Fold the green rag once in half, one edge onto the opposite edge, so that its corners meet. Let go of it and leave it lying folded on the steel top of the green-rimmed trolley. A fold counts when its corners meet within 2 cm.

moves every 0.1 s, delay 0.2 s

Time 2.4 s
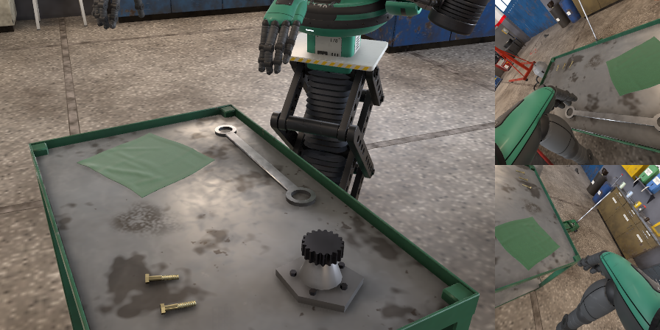C529 R432565555500600499455499411096t515488623i521606624m504606625r487607622l472604602e445535661 L518578505500600501544499590096t515512623i521394624m504394625r487393622l472396602e610552511

hold
R500502500 L500502500e498507500
R500508499e499510498 L500509500e495521499
R500517499e497523497 L500517499e493535497
R499524499501500500500e495536495 L499525499501500500500e491544496
R499528499e493548493 L499529498e491547496
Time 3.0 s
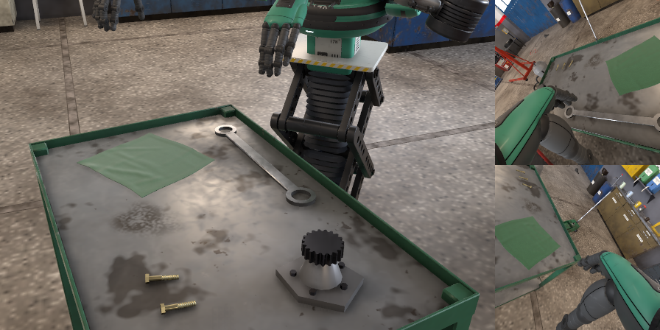C529 R432569555500600499455499411096t515488623i521606624m504606625r487607622l472604602e445540660 L518581505500600501544499590096t515512623i521394624m504394625r487393622l472396602e609560511

R500529499e493556490 L500529499e491545496
R500525499e493558488 L500525500500500499500e491540496
R500520500e494551487 L500520501e491534495
R501521501e496549487 L500520500e492534495
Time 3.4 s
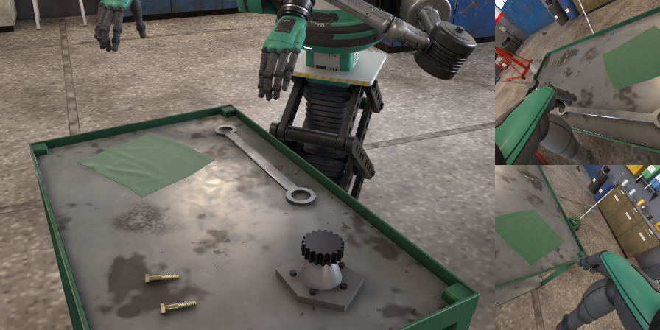C529 R432582555500600500455500411096t515488623i521606624m504606625r487607622l472604602e442562656 L518594504501600502544498590096t515512623i521394624m504394625r487393622l472396602e605579509

R501522501e496546487 L501521500e492535495
R500521500e497542488 L500521500e491535495
R500519500e497538489 L500520500e491535495
R500518501e497535489 L500519500e491531494
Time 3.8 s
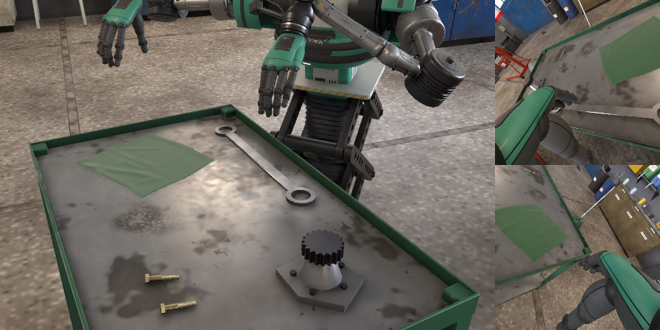C529 R432590555500600500455500411096t515488623i521606624m504606625r487607622l472604602e440582651 L518602504501600502544498590096t515512623i521394624m504394625r487393622l472396602e602593508

R500518501e497536489 L501519501e495524491
R501516501e497533489 L501515501499500500500e497516488
R501510502500500500500e496526491 L501509501e496511487
R501502502e497514495 L501502502e497504492
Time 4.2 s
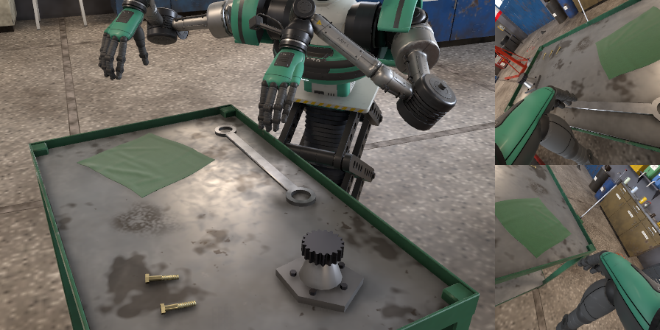C529 R432598555500600500455500411096t515488623i521606624m504606625r487607622l472604602e439597647 L518610504501600501544499590096t515512623i521394624m504394625r487393622l472396602e599603504

Re499504498 L500498502500500501500
R501497501
L501501501500500500500
hold
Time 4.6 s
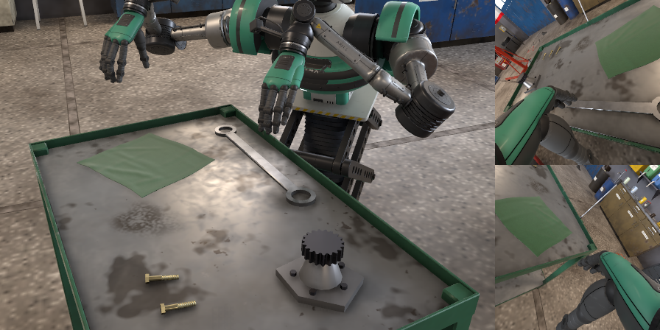C529 R432597556500600500455499411096t515488623i521606624m504606625r487607622l472604602e438600645 L518610505500600501544500590096t515512623i521394624m504394625r487393622l472396602e598604502

R499502498499500499500t500502501i500498501m500497500r500497500l500498501 L498502498t500498501i500502501m500503500r500503500l500502501
R500503492498503498500t500508501i500492501m500492500r500492500l500494503 L492500494500502501500t500492501i500508501m500508500r500508500l500506503e500494498
R500503485497505497500t500511501i500489501m500488500r500488500l500492504 L484498490501503502500t500489501i500511501m500512500r500512500l500508504e500487496
R501504479496507496500t500512500i500487500m500488500r500488500 L479498486501504503500t500488500i500513500m500512500r500512500e500481496
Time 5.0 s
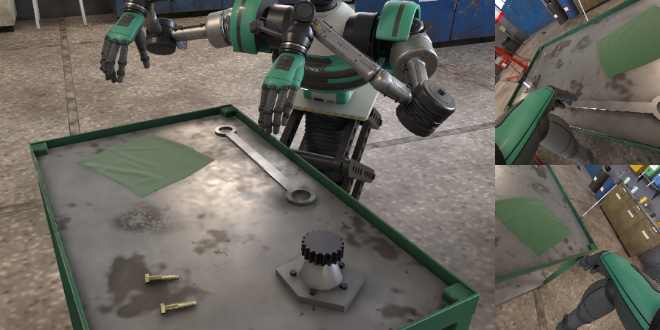C529 R432598553502600498453499412092t515493624i521599626m504601625r488601622l472600604e438600645 L516610503500600501546500589091t515506624i521401626m504399625r488399622l472400604e599603502

R500505477495508496500t500512500i500489500m500488500r500488500l501495502e499462510 L475498484501504504500t500488500i500511500m500512500r500512500l500505502e497484497
R499506476495509495500t500513500i500489500m500488500r500488500l501493503e504440516 L473497482501505504500t500487500i500511500m500512500r500512500l501507503e492491499
R499507470495509495500t500513500i500488500m500488500r500488500l500488503e508424507 L467497479502506505500t500487500i500512500m500512500r500512500l501512503e485497501
R502508461494508495500t500506500i500498500m500499500r500495500l500490502e509428488 L461496475501507506500t500494500i500502500m500501500r500505500e480497503
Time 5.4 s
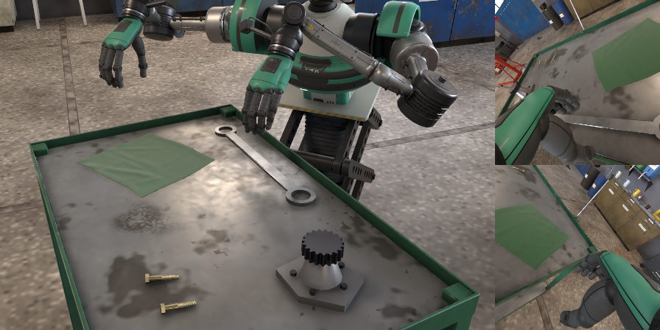C529 R432600544507599492443497418060t515509624i521584626m504585625r488585622l473592608e438583649 L505609497496600503551500586060t515491624i521416626m504415625r488415622l472408608e597597501

R503509456495506496500t501519498i500492499m500496499r500496500l500491500e508441472 L456497471501507506500t501481498i500508499m500504499r500504500l500509500
R502510456497504497500t500502500i500497500m500496500l500499500 L455497470501508507500t500498500i500503500m500504500l499501500
R502511456497503498500t500509499i500492500m500494500l500498500 L455498471502508507500t500491499i500508500m500506500l500502500
R501513458497502499500t499493500i500501500m500498500r500499500 L457500473501507507500t499507500i500499500m500502500r500501500l500501500
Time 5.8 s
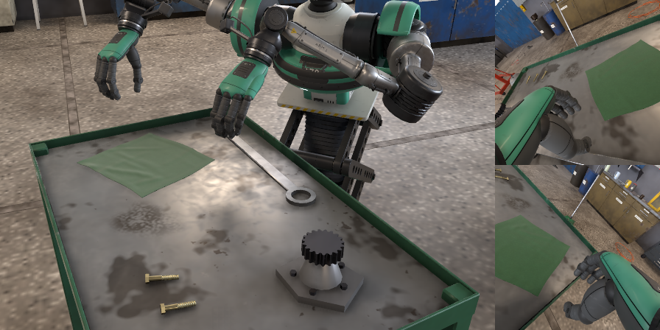C529 R432603528511599487437497423041t516522624i521577625m504580625r488579622l473582609e441557640 L489608487490599506559501581041t516478624i521423625m504420625r488420622l473418609e587595503

R500517463498502499500t500495500 L463507478501505505500t500505500r500501500
R498522470t500494501 L469515483500503503500t500506501
R497526476 L475523487
R496527480 L480526490
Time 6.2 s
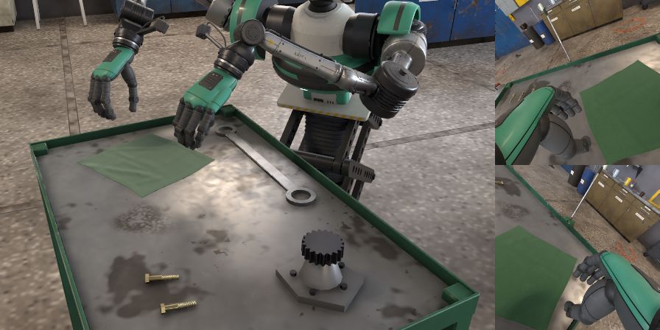C529 R432610513512598485435496424046t515516624i521578625m504578625r488579622l473581609e443549623 L474610478484598510565503576046t515484624i521422625m504422625r488422622l473419609e576594506

R496522485 L485523494
R497516489 L489517496
R499508495
L499503500500500501500
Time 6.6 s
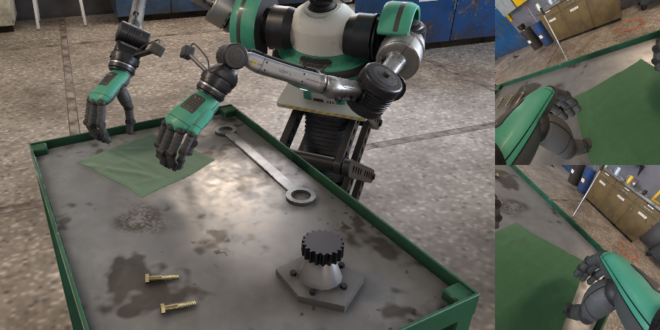C529 R430619506512598484435496424047t515516625i521578625m504578625r488579622l473580610e443550615 L467619475484598509565504576047t515484625i521422625m504422625r488422622l473419609e570597509

R501500500
R500500500
R500501500 L500501500
R500504501 L501506500
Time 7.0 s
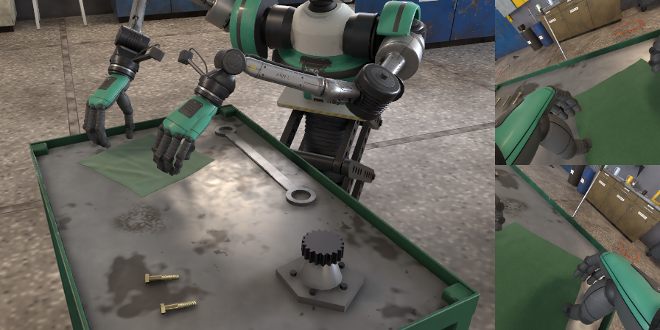C529 R430620506512598484435496424047t515516625i521578625m504578625r488579622l473580610e443551614 L466620475483598509565504576047t515484625i521422625m504422625r488422622l473419609e570597509

R501507501 L502510501
R501509501 L502512501
R500510501 L501511501
R500510501 L500510501e503502499
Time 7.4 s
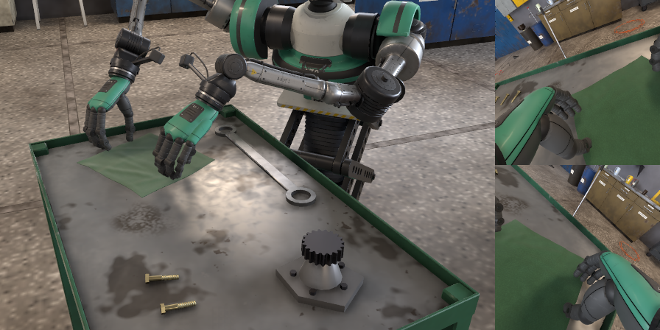C529 R430622506512598484435496424047t515516625i521578625m504578625r488579622l473580609e443551614 L467623475483598509565504576047t515484625i521422625m504422625r488422622l473419609e571599509

R500509501 L500508501
R500510501 L500505500
L499505499
hold
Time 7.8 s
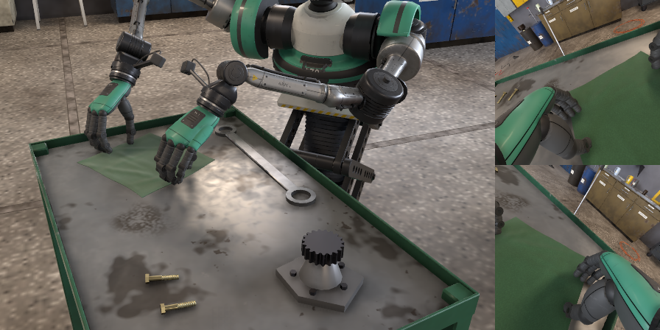C529 R431623506512598484435495424046t515517624i521578625m504578625r488579622l473580610e442552613 L467626476483598509565505576046t515483624i521422625m504422625r488422622l473419609e572600509

Rm500500501
Rt500502500i500498500m500498501r500497500l500499500 Lt500497500i500502500m500502500r500503500l500502500
R499508499t500504500i500495500m500496500r500495500l500496500 L498506498t500495500i500505500m500504500r500505500l500504500
R498508498499500501500m500495500r500495500 L497507497499500500500m500504500r500505500l500504500
R497507496i500496500m500495500r500495500l500496500 L496507496498500501500i500504500m500504500r500505500l500504500
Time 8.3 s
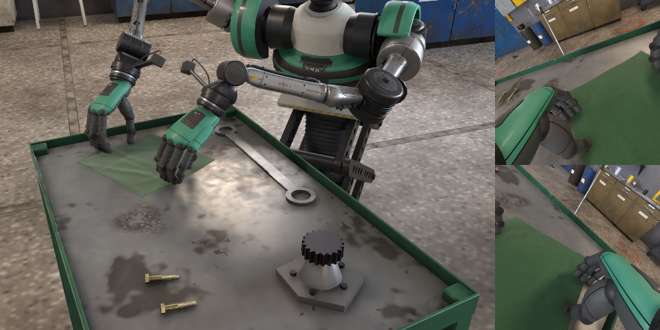C529 R431623506512598484435495424045t515517624i521577625m504577625r488577622l473580609e442552613 L467626476483598509565504576045t515483624i521423625m504423625r488423622l473421609e572600509

R496508496499500501500i500496500m500496500r500495500l500496500 L496507496t499496500i500504500m500504500r500505500l500504500
R496508495498500502500i500496500m500496500r500495500l500496500 L496507495498500502500t499496500i500504500m500504500r500505500l500504500
R495508495497500502500t500501500i500496500m500496500r500495500l500496500 L495507495497500502500t499496500i500504500m500504500r500505500l500504500
R495508495497501503500i500496500m500496500r500495500l500496500 L495508495497500502500t499496500i500504500m500504500r500505500l500505500
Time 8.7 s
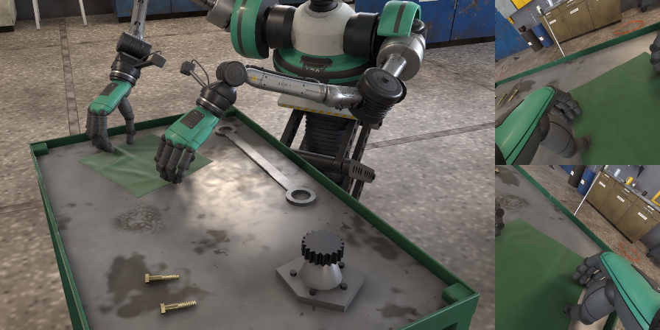C529 R430623505511598482435493424040t515515624i521570625m504571625r488570622l472574609e443552613 L466626475481598508566507575034t516479624i521430625m504429625r488431622l473427609e571600509

R495509495497501503500i500496500m500496500r500495500l500495500 L495508496497500502500t499496500i500504500m500504500r500505500l500505500
R496509495496500503500t500503500i500496500m500496500r500495500l500495500 L496508495497499503500t499496500i500504500m500504500r500505500l500505500
R495510494496500503500t501504500i500496500m500496500r500495500l500495500 L496508495497499503500t499497500i500504500m500504500r500505500l500505500
R495510494496500504500t501504500i500496500m500496500r500495500l500494500 L496508495496500503500t499497500i500504500m500504500r500505500l500506500
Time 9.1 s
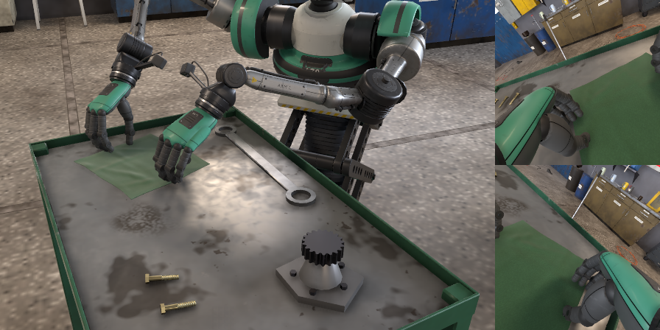C529 R429623504508598479435489425040t514511624i521566625m504566625r488564622l472569610e443551612 L465626474479598504565511575026t516475624i521434625m504434625r488436622l472432609e572601509

R495511495496500504500i500496500m500496500r500494500l500494500 L495508495496500502500t498498500i500504500m500504500r500505500l500506500
R495512495496501504500t501506500i500496500m500496500r500494500l500494500 L496508495496500502500t498499501i500504500m500504500r500505500l500506500
R494512496496501503500t501506500i500496500m500496500r500494500l500494500 L496507495497500502500t498499501i500504500m500504500r500505500l500506500
R495513496497501503500i500496500m500496500r500494500l500494500 Lt499499501i500504500m500504500r500506500l500506500
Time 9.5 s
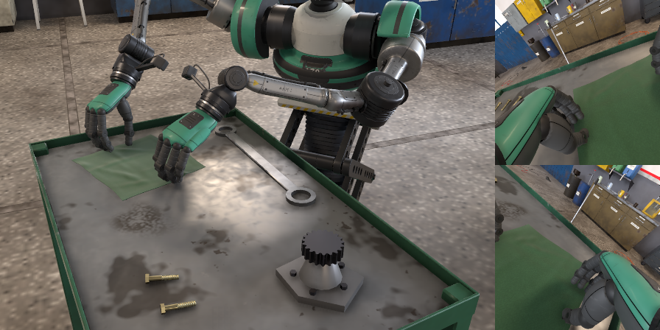C529 R429622502504597474436483425039t514506624i521560625m504560625r488556622l472561610e443551612 L463626473474597499565518574013t516468623i521440625m504439625r488443622l472440609e573602509

R495513497i500495500m500496500r500494500l501494500 Lt499499501i500505500m500504500r500506500l500506500
R496512497i500495500m500495500r500494500l501494500 L498506497500500500500t498499501i500505500m500504500r500506500l500506500
R495510498i500495500m500495500l500494499 L498503497t498499501i500505500m500504500l500505500
R495505498i500495500m500495500 L498499497t498498501i500505500m500504500
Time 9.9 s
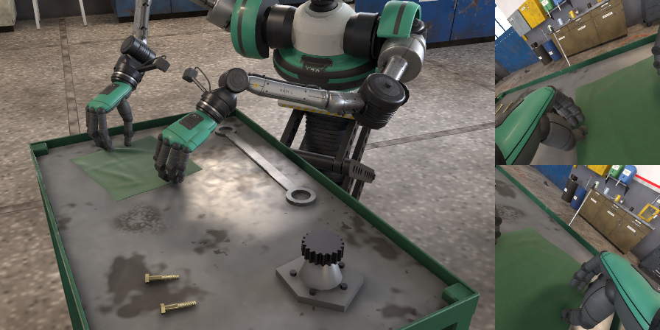C529 R428622502502596473436481426033t514508624i521556625m504556625r488550622l472554610e443552612 L463626472473596497564520574004t517463623i521444625m504444625r488450622l472447610e573603509

R496500498i500495499m500495500l500498500 L498494498t499497500i500505499m500505500
R497495499i500494499m500495500 L498490499t499496500i500506499m500505500
R499491500498500501500t500513500i500497499m500499499 L499488500t500495500m500505500
R500492501t501521498i499494498m500497498 L501492501t500495500
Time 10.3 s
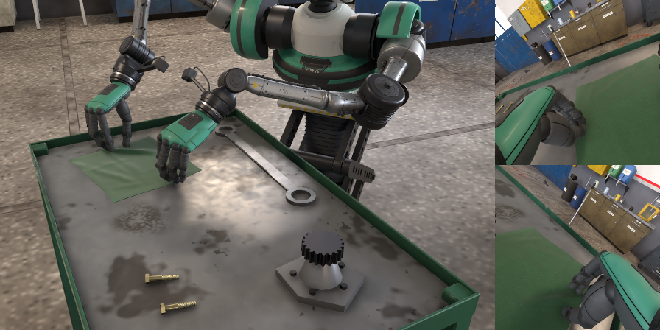C529 R427622501502596473436480426021t515512624i521548625m504549625r488547622l472549609e442552613 L463624471473596497564520574000t515461624i521450625m504450625r488453622l472451610e573602509

Rt502528494i499489495m500495497 Lt500493500
R500500500t500505501i501500500m500498501 Lt501496499i499500500m500498500r500497500l501496500
Rt499502502i500508503m500504502r500504500l500503500 Lt501497499
Rt499502502l500504500
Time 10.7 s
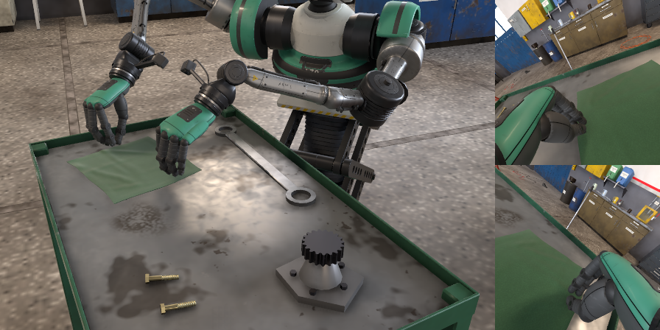C529 R427619501501596472436479426000t516533622i522542623m504545623r488547622l472549609e442551614 L463622472473596497564520574000t514460626i521450626m504452626r488453622l472451610e573601509

Rt500506500i499504501 L500500501t500496498i500502499m500500499
Rt500506500
Rt500505500m500501500 Li500503499
Rt500505500 Lt501495499
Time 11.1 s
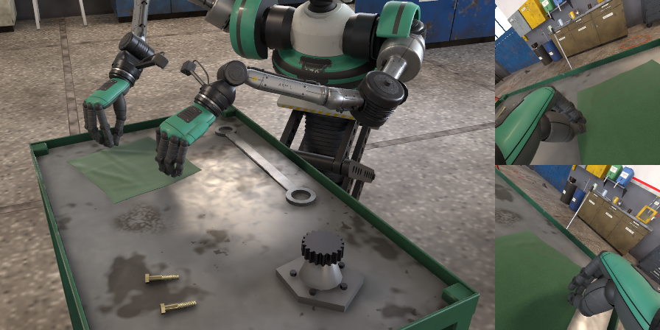C529 R427619501501596472436479426000t515536624i521550625m504550625r488550622l472553609e442551614 L463622472473596497564520574000t515458625i521448626m504450625r488450622l473447610e573601509

Rt500505500 Lt501494499i500504499m500501500
Rt500505500 Lt501495499
Rt501509497i499494498m500497499 Lt500496499i500503499
Rt502518492i499489495m500495497 Lt500498499
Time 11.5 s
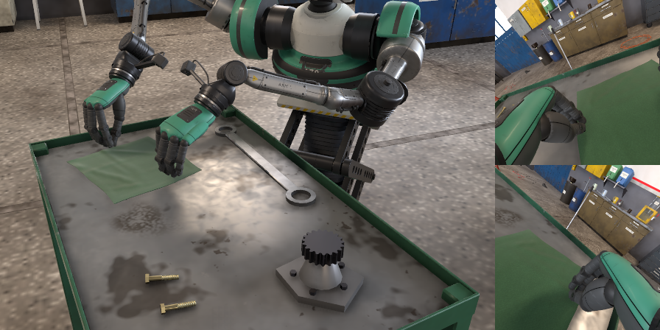C529 R427619501501596472436479426000t515540625i521551626m504551625r488551622l472553609e442551614 L463622472473596497564520574000t515458625i521448626m504449626r488450622l473447610e573601509

Rt501509497i499494498m500498499
Rt501502499i500497499m501500500 Lt501497499
Rt501501499i499498499m501500500 Lt501496499
Ri500497499
hold
Rm499500500
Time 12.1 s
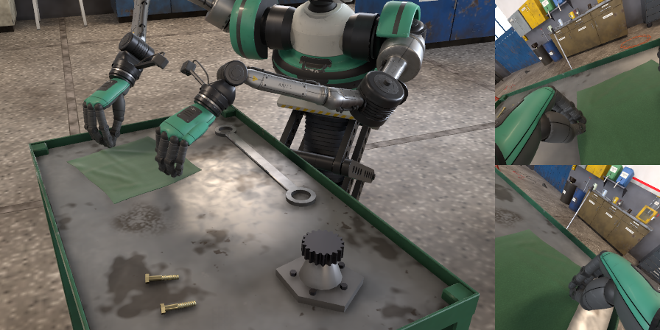C529 R427619501501596472436479426000t515541623i522551626m504550625r488551622l472553609e442551614 L463622472473596497564520574000t515458625i522448626m504450626r488450622l473447610e573601509

hold
hold
hold
hold
hold
hold
Rt501503500i499497499
hold
hold
hold
hold
hold
hold
hold
hold
hold
Rt500503499i500498499
hold
hold
Ri500497499
hold
hold
hold
hold
Rt501503499i499497499
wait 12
Rt501502499
hold
hold
hold
hold
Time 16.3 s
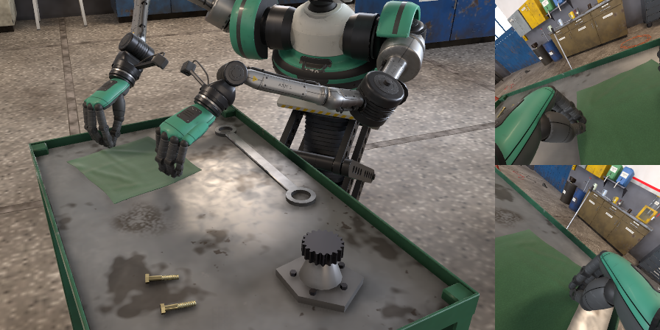C529 R427619501501596472436479426000t514541624i521551626m504550625r488551622l472553609e442551614 L463622472473596497564520574000t515458625i522448626m504450626r488450622l473447610e573601509

Rt501503499
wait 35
R500500501501501499500t501501499i500500499m500501500r500502500l500502500 L499499500500501499500t500498499i499501499m500498500r500498500l499499500
R500500501502502499500t500491501i501510501m500510501r499512501l499510501 L497500499501502498500t500508500i500489501m500491500r499488501l499492501
R499499501504503498500t500479501i501520501m500521501r499524501l499520501 L495500497502503496500t500521500i501481501m500480501r499476501l499479501
R499499501505503497500t500476501i500525501m500523501r500525500l500522500 L494500496503504495500t500525500i500479500m500477500r500475500l500476499
R499500502505504497500i499517499m500517500r501515499l501513499 L494500496503505495500i499484498m500485499r501485499e484485506
R500500502505504497500m500509500l501509499 L493500496503506495500m500491499r501494499l501492499e483482508
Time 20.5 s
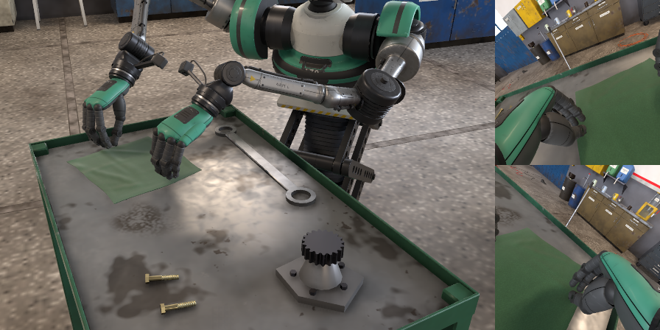C529 R427620502503597476433485428031t515523625i522569627m504569626r487572623l471571611e443550612 L461622471478598501568515572029t515475625i522431627m504432626r487428623l472428611e569598510

R500499502505504497500m500504499r500501499 L494499495503506495500e481481510
R500499502505503497500 L494499496503505495500e480482512
R500501502504503498500e498504498 L495500497502504495500e481484512
R499501501503502499500 L496500498501503496500i500500501e483486512
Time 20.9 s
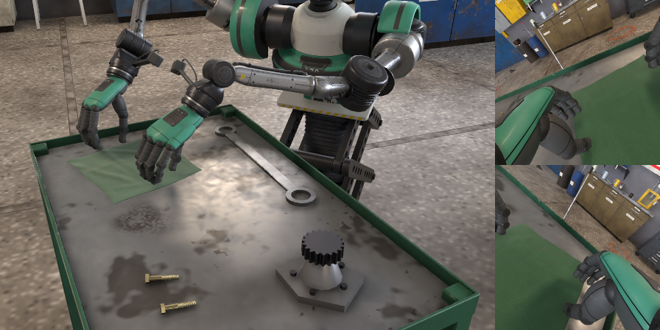C529 R427620503506598482429492430047t514516625i521577625m504577625r487578622l472580610e444549610 L459623469485599506574507567046t515484625i521423625m504423625r488422622l472420609e561591515

R499502501502502499500 L497501498501502498500e489491509
R500502501 L499502499e494496505
R501506501e498504499 L500506499e498499501
R501506500 L500507500500500500500
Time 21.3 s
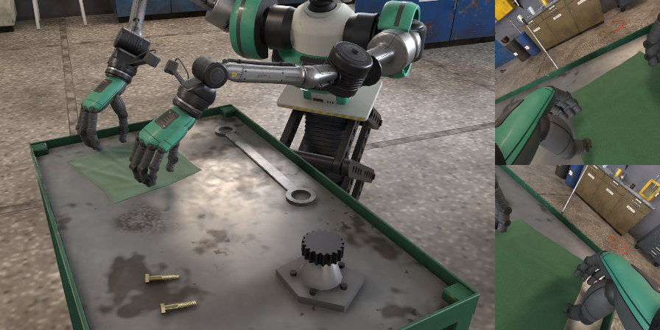C529 R427621503508599486426496432047t514515625i521577625m504578625r487578621l472580610e444550609 L458623468489599509577502564047t515484625i521423626m504423625r488422622l473420610e556587518

R500509501 L500508500
R500506500 L500507500
R500505500 L500505500
R500506500t501501500 L500506500e502499498
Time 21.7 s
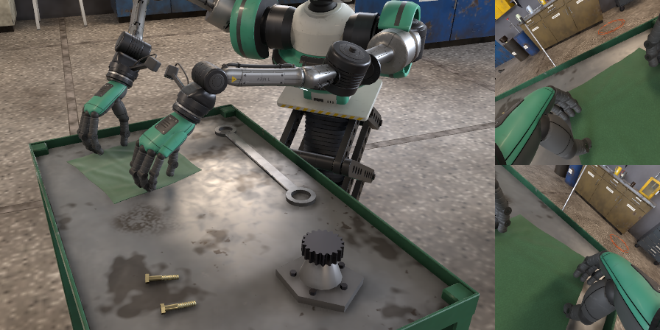C529 R427623503508599485427496432047t515515624i521577625m504578625r487578621l472580610e443551609 L458626468489599509577502564046t515484625i521423626m504423625r488422622l473420610e556587519

Rm501500500
R499506500 Lt501501500
hold
Rm500500501 Lm500499501
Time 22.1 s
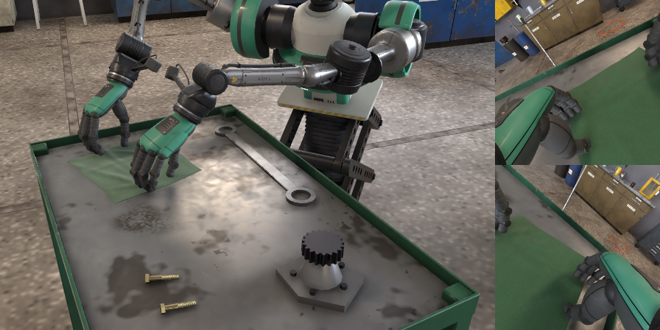C529 R427623504508599485427496432046t515516624i521577625m504578625r487578621l472580610e443552608 L458626469489599509577502564045t514483624i521423626m504423625r488422622l473420610e556586518

Rt501503500i500497500m500498501r500497500l500499500 Lt501498500i500504499m500502500r500503500l500501500
R498506499t500505500i500495500m500496500r500495500l500493500 L499506498t501496500i500506499m500504500r500505500l500507500
R498506498m500495500r500495500l500491500 L498506498m500505500r500506500l500509500
R497506497i500495500m500495500r500495500l500497500 L496506497t500496500i501504500m500504500r500506500l500503500
R496506496t500504500i500495500m500496500r500495500l500497500 L495506497t500496500i501503500m500504500l500503500
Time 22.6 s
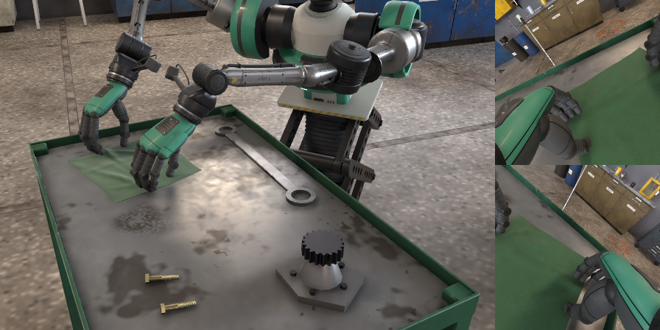C529 R427623503508599485427496432040t515518624i521573625m504574625r487573622l472574610e443552608 L458626469489599509577502564040t515482624i520428625m504426625r488427622l472426610e556586519

R496506496500500501500t500504500m500496500r500497500 L495506497499500500500i500503500m500504500
R496506496499500501500t500504500 L495506496499500501500t500496500
Rt500505500 Lt500495501m500502501
Rt500504500i500498500r500497500l501497500
